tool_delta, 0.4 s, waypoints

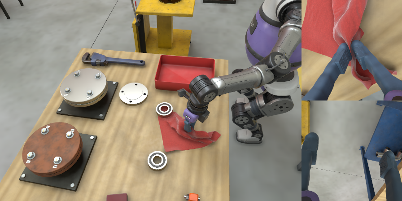R 260 608 1239, 0 100 0, -20 0 -98, 100. L 100 755 492, -14 99 0, 66 10 74, 2. Camera 809, -5 77 64, 100 6 0

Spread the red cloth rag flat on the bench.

L500489515508491503498
